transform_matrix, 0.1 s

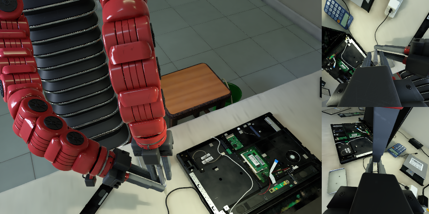R 733 76 119, 46 73 -50, 87 -50 8, 11. L 732 81 161, 14 9 -99, -49 -86 -15, 24. Camera 1018 -49 763, -60 27 -75, 43 91 -1
right matrix: 0.188 0.865 0.465 0.733 0.467 -0.495 0.733 0.076 0.864 0.079 -0.497 0.119; gripper: 0.011
left matrix: 0.859 -0.492 0.144 0.732 -0.506 -0.858 0.088 0.081 0.080 -0.149 -0.986 0.161; gripper: 0.024

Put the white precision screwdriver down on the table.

right matrix: 0.187 0.865 0.466 0.733 0.466 -0.495 0.733 0.076 0.865 0.080 -0.496 0.119; gripper: 0.000
left matrix: 0.859 -0.491 0.144 0.731 -0.505 -0.859 0.087 0.080 0.081 -0.148 -0.986 0.162
